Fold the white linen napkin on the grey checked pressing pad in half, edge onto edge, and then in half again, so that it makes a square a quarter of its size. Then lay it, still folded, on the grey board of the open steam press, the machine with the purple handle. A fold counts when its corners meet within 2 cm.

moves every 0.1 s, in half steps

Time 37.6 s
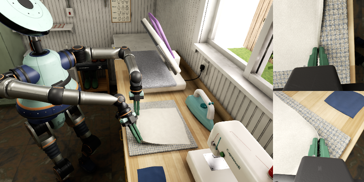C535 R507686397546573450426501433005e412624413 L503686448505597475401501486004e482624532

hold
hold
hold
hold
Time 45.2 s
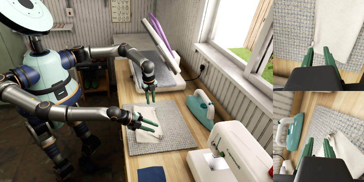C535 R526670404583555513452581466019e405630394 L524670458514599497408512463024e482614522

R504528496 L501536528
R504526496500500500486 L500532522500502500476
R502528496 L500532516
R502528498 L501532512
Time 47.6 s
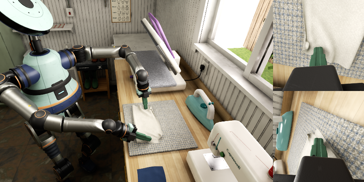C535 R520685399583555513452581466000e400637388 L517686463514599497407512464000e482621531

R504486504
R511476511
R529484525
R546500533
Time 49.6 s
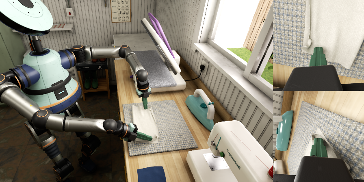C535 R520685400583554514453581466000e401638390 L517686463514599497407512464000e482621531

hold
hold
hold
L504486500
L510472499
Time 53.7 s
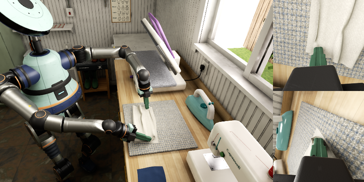C535 R520685400583554514453581466000e401638388 L519686464514599496408512464000e482622531

L502484502e500486496
L506470495
L509460491
L511454489
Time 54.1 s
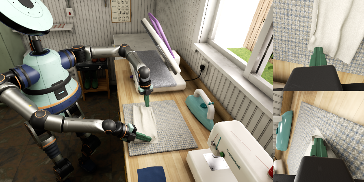C535 R520685400583554514453581466000e401638388 L520680464514599497408512463000e482619530

L509468491
hold
hold
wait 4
L502502500
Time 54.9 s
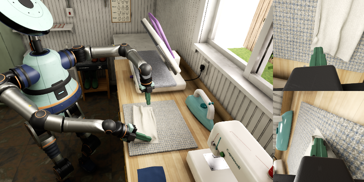C535 R520685400583554514453581466000e401638388 L521676463514599497408512464000e482617529

hold
hold
hold
L456504501
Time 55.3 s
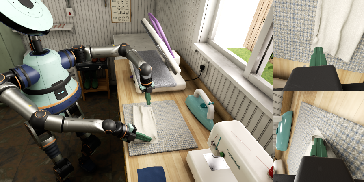C535 R520685400583554514453581466000e401638388 L521676463514599497408512463000e482617529

L415506499
L416508501
L438512501
L462526500e499504506
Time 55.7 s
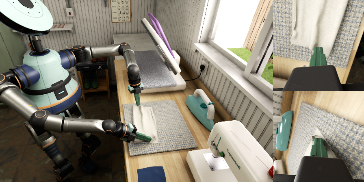C535 R520685400583554514453581466000e401638388 L504679463514599497408512464000e481618534

L480538498e500506500
L490540499
L492534499
L490520499
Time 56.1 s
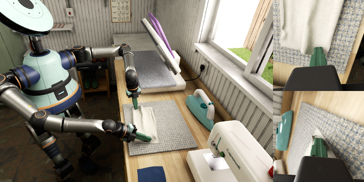C535 R520685400583554513453581466000e401638388 L502686462514599497408512463000e481620534

L484508500
L478508500
L478506500
L480506500
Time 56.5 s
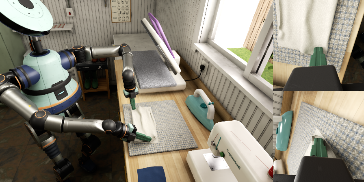C535 R520685400583554513453581466000e401638388 L498686462514599496408512463000e481620535

L486506500
L492502501
L496496500
L508482495
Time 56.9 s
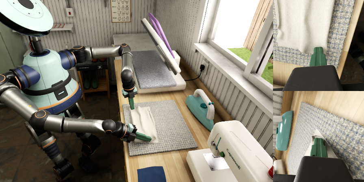C535 R520685400583554513453581466000e400638388 L497685462514599497408512463000e481620535

L519468488
L532452476
L541446471
L528464481
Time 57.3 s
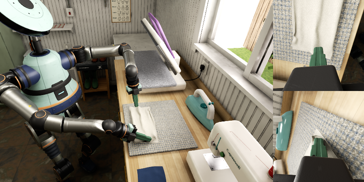C535 R520685400583554513453581466000e400638388 L503675457513599497408511463000e482617530

L509488493
hold
hold
R494486499 L512494481
R486472500 L522488463
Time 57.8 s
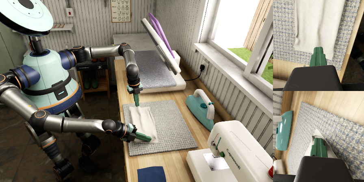C535 R519685400583555513452581466000e400637387 L505674456513599497408511464000e482616527

R484464498 L523486455
R482470500 L522490457e501490452
R484478502 L520494462e499492456
R482486502500500500510 L518498464e498494460
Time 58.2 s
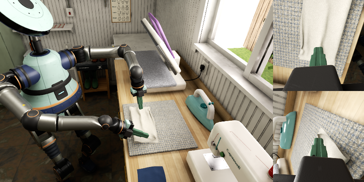C535 R516678399583554513452581466000e397632381 L509672447513599497408511463000e482615517

R482490502498498500506 L516500466
R482490502496496500507 L516500466498500498500
R484492502494496501500 L516502466496498498500
R484490504494496501500 L516502466
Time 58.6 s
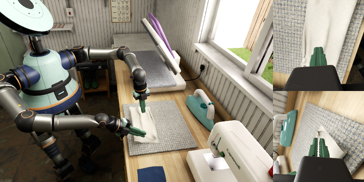C535 R512676400583555513453580463004e394629377 L513672439514599496408511463000e482615509

R482490502494496501500 L514500466496496498500
R482492502492494501504 L514500466496496496500
R482494504490494501500 L515500468496496496500
R482494504488492501503 L515500468494496497500
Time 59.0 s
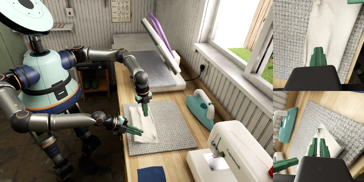C535 R508674400582556513454577456006e392627375 L516672432515599494409511460000e480616502

R482494504488492501500 L515500468494496497500
R482494502486492502500 L515500468494496497500
R482494504484490502500 L515502468494494497500
R481494506484490502503 L513502470492494497500
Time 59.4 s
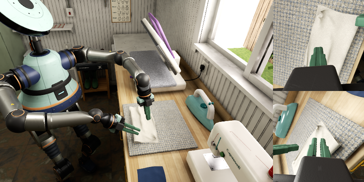C535 R505673401580558512456572445008e390624372 L519672425517598490411511456000e478616496

R480496504484490502500 L511502471492494497500
R482496504482488502500 L511502473492492497500
R483496506480488502500 L511502471492492497500
R481496506480488502500 L511500473489492495500
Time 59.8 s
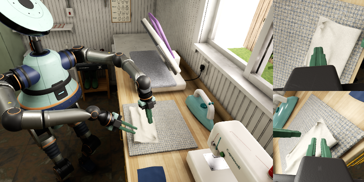C535 R501672402578561511460563433011e388620371 L521673419520597485413510451000e477618491

R481496506478486502500 L511500473489492495500
R481498506476484503504 L509502475489492495500
R481496506476484501500 L507504475489492495500
R481498506476486501500 L508504477487492495500
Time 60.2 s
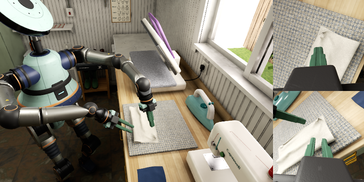C535 R496671404577564509468549419015e387616370 L523673413524595478417509445000e476619490

R481498506474484503500 L506504477487490495500
R481500508472482503500 L506504479487490495500
R479498508472482503500 L506504479487490495500
R479500508472482503504e498484502 L506504479487488495500e503500506
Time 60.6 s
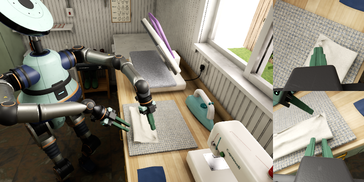C535 R492670405574567505478531408015e386612370 L525674409529591471421506438000e476620490

R481500508470482503500e503472508 L502504482485488496500
R479500508468482503504e505466512 L502504482485488496500
R479498510468480501500e503470510 L500506484485488494500
R481502510470480503500 L498506486487490493500
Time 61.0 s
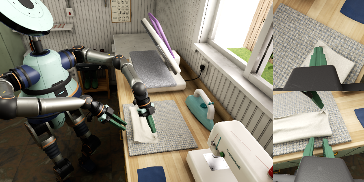C535 R488670407573569500492508401020e387606372 L525675405535587465428502431000e477621492

R488500505482488502500 L499504492492494497500
R496500502492496501500
hold
hold
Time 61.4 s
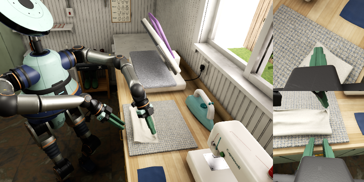C535 R486670408572569498497500400020e387604373 L525675404537585463429500429000e477621493

R500500500
hold
L502498502
hold
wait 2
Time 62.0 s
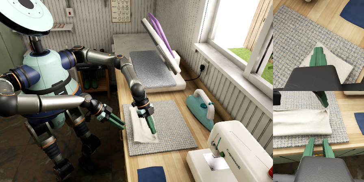C535 R486670408572569498497500400020e387604373 L525675404537585463429500429000e477621493

L504518498
L508536495
L507542493
L509534493
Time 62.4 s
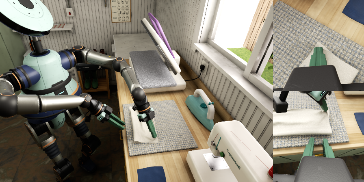C535 R486670408572569498497500400020e387604373 L527682403537585463429500429000e476625491

L509526493
L509520491
L506512495
hold
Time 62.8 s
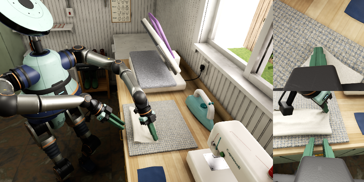C535 R486670408572569498497500400020e387604373 L528685401537585463429500429000e475627488

hold
hold
L503504494
L507504489
L505504489
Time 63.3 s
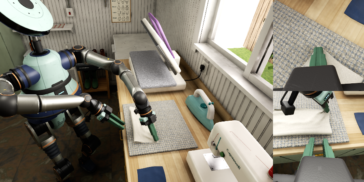C535 R486670408572569498497500400020e387604373 L529685400538585463429500429000e474627486

L503502494
L502498496
L500492498
L496480504
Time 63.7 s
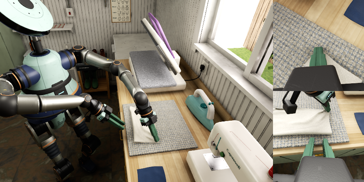C535 R486670408572569498497500400020e387604373 L529684399537585463429500429000e473627485

L491468513
L484454524
L479450530
L486466522
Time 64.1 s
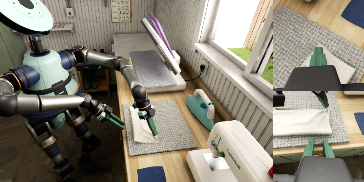C535 R486670408572569498497500400020e387604373 L526675404538585463429500429000e477622493

hold
hold
hold
R538504494502490498494 L500504498
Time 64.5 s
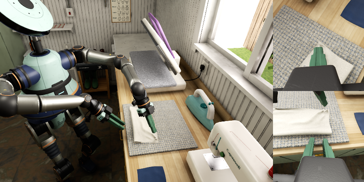C535 R486670408572569498497500400020e387604373 L526674405537585463429500429000e478622494

R575508486502480496489 L500508498e500498498
R585514483500480496500 L502514496e499496494
R577516484500482496490 L502514496e498502496
R565520487500488496500 L500514496
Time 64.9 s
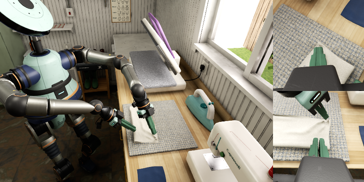C535 R502673405573568508511500401000e394609378 L526676404537585463429500429000e477622493

R559528486500492496500 L502518496
R549546489 L503520494
R537558490 L503522494
R522548496 L504522496
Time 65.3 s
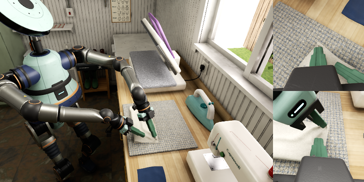C535 R512682402573567511515500401000e401623385 L526680403537585463429500429000e477624491

R508526497 L504520496
R502512500 L504518496
R500508498 L502516498
L504510500
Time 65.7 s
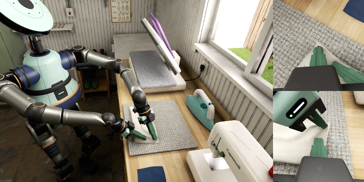C535 R513686402574567511515500401000e401626386 L527685402537585463429500429000e476627490

R500502500
L500502500
hold
hold
R500504500 L504502500
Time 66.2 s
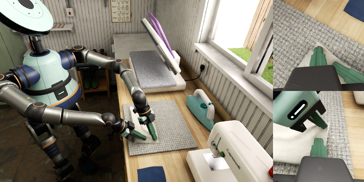C535 R513686402574567510514500401000e401626386 L527685402537585463429500429000e476627489

R500506500 L506502497
L510502495498498498500
R500508500 L513502495496498496500
L519502492495498494500
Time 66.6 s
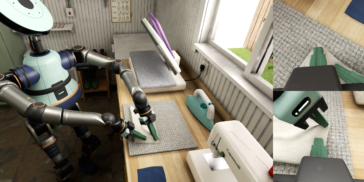C535 R514686402574566510514500401000e401626386 L529685401539584462430500429000e475627489

L523502489493498493500
L523502487491498491500
L523502489491498491500
L519502492493498493500
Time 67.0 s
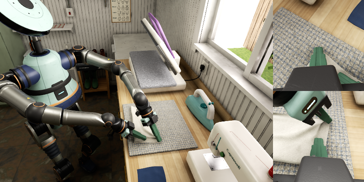C535 R514686402574566510514500401000e401626386 L533685399544579458431500428000e475629488

L515500492495498494500
L512496495498498496500
L506490495
L496480502
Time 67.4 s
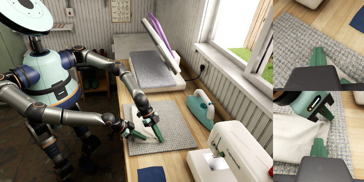C535 R514686402574566510514500401000e401626386 L535684398547577457432500427000e474629487

L487470509
L474458521
L463450526e522460556
L472462521
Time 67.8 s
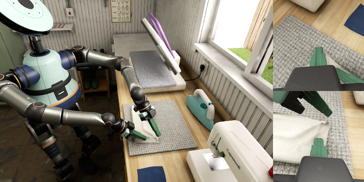C535 R514686402574566511514500401000e401626386 L530675402547576456432500427000e478623495

L489486509
hold
L500500500
hold
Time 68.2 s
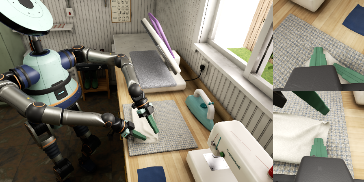C535 R514686402574566510514500401000e401626386 L528673403547577456432500427000e479621497

hold
L491510495505502508500
L481520490512504515500
L476526486514506515500
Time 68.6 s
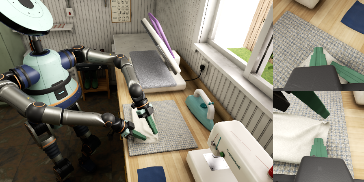C535 R514686402574566510514500401000e401626386 L526675402542581459431500428000e478622494

L481528490511504511500
L489532493
L495534494502500502500
L498530496
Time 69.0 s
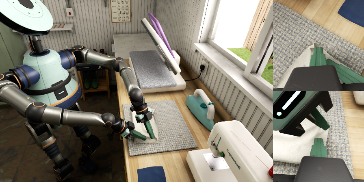C535 R514686402574566510514500401000e401626386 L523681401538585463430500429000e476625490

L500524498
L506518499
L514510500
L520502500
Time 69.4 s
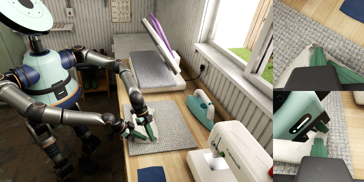C535 R514686402574566510514500401000e401626386 L524685401538585463430500429000e475627489

L526502499
L528502499
L526502499498498496500
L526504501495496494500
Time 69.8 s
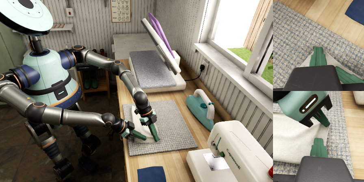C535 R514686402574566510514500401000e401626386 L530685400539584462430500429000e474628486

L526504501493496495500
L524504501495496494500
L525504503497496494500
L520500502
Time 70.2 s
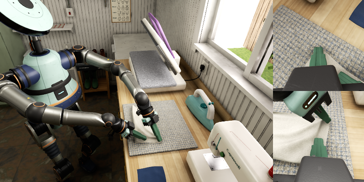C535 R514686402574566510514499401000e402626386 L533685400542581460432499427000e474629486

L516492502
L505478508
L496466515
L480452522e523462550
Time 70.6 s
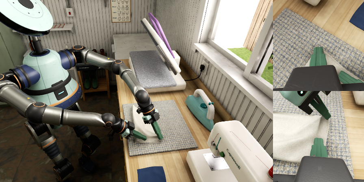C535 R514686402574566510514500401000e402626386 L534681401543581460432500427000e475627488

L467442530
L470456523
hold
hold
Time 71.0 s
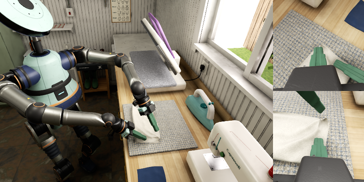C535 R514686402574566510514499401000e401626386 L529672406543581460432500427000e479620497

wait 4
L500500498
hold
hold
hold
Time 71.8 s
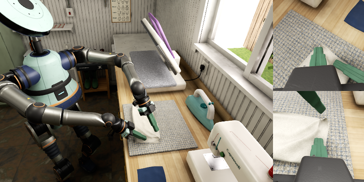C535 R514686402574566510514500401000e401626386 L529672406543581460432500427000e479620496

R492506499 L495504490504502504500
R484506498 L488510481507504509500
R481506496 L485514477507504509500
R486506498 L488516483507504507500
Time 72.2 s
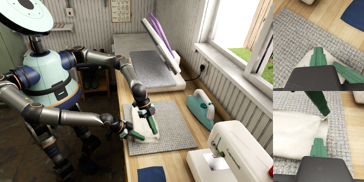C535 R511686401574566510514500401000e400625384 L526674402538585463430500428000e477621491

R490506497 L491520489507502505500
R492504499 L493524491
L499526492
L507530493
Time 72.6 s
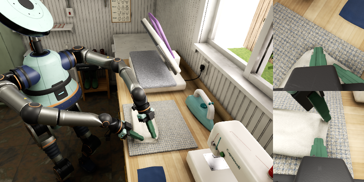C535 R510686401574566510514499401000e399624383 L526679400536586465430500429000e474623486

L515534492
L517532490
L515524492
L510516495
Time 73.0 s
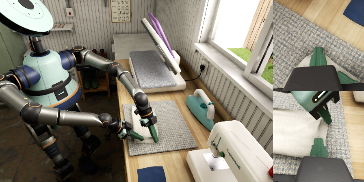C535 R510686401574566510514499401000e399624383 L529685399536586465430500429000e471627481

hold
hold
hold
L502502502
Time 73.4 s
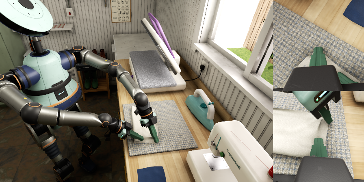C535 R510686401574566510514499401000e399624383 L529685398536586465430500429000e471628481

L500494502
L499478508
L496462519
R500504500e502502502 L490446533e530462555
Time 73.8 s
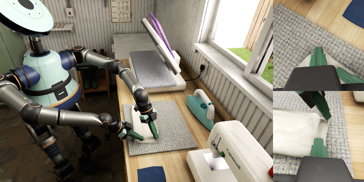C535 R510686401574567510514500401000e399624383 L528679401536586465430500429000e473625485

Re500498502 L484444540e529456559
L489462529e519474542
hold
L500500500500502502500
